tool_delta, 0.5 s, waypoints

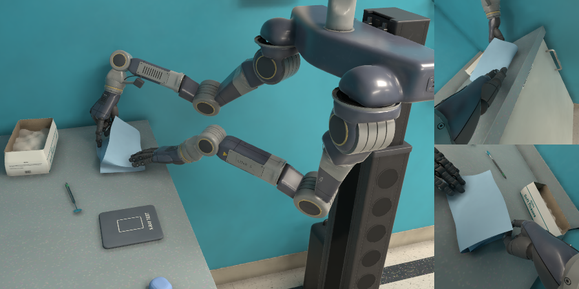R -333 683 1372, 11 99 13, -63 17 -76, 0, tips 33 78 94, 29 110 121, 5 40 64, -10 38 59, -22 38 55. L -149 728 1185, -25 96 13, 85 28 -44, 30, tips 56 -104 74, 26 -144 97, 4 -153 103, -18 -145 98, -39 -121 88. Camera 1584, 1 46 89, 100 -1 0

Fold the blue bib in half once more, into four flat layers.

R500500502501500500500t500499500i500500500m500500500r500500500l500500500 L503498507500498492501t500500500i501500500m500500500r500500500l500498497
